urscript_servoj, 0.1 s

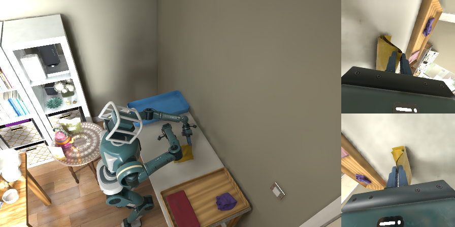R joints 96 -7 -109 80 -93 93 -89, 442 32 876, 19 -38 -90, 12 92 -36, 5. L joints 66 22 -66 58 -69 69 19, 577 33 873, -5 -77 -64, -1 -64 77, 12. Torso joints 356. Base. Camera -37 -936 2451, 27 62 -73, 93 -36 4
servoj([1.6764, -0.1278, -1.9088, 1.3908, -1.6279, 1.6241, -1.5500]) # right
rq_move(243) # right
servoj([1.1536, 0.3895, -1.1593, 1.0048, -1.2015, 1.2109, 0.3402]) # left
rq_move(227) # left
set_torso([0.356])
set_base([0.000, 0.000, 0.0000])

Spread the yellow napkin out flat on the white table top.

servoj([1.6832, -0.1188, -1.9053, 1.4033, -1.6247, 1.6273, -1.5482]) # right
rq_move(239) # right
servoj([1.1581, 0.3885, -1.1603, 1.0119, -1.2031, 1.2094, 0.3508]) # left
rq_move(239) # left
